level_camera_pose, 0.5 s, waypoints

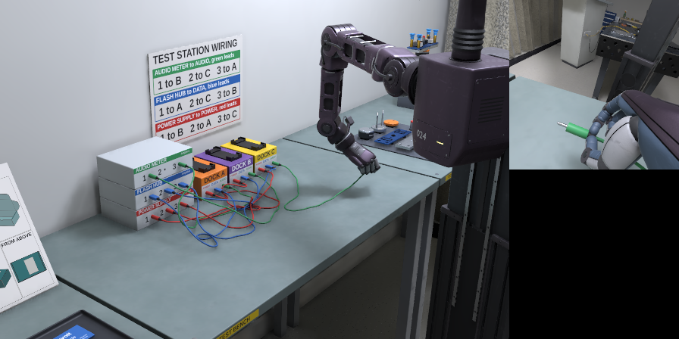R 360 736 1844, 33 89 31, 69 0 -72, 0, tips 14 30 91, 16 44 92, 6 38 53, -8 35 47, -18 35 43. Base. Camera 1642, 0 37 93, 100 -1 0
R590684711533589531569500428000t500500500i500500500m500500500r500500500l500500500 B500500500

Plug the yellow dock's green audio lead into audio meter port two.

R576682703506590543598504478001t500506497i500495497r500499501
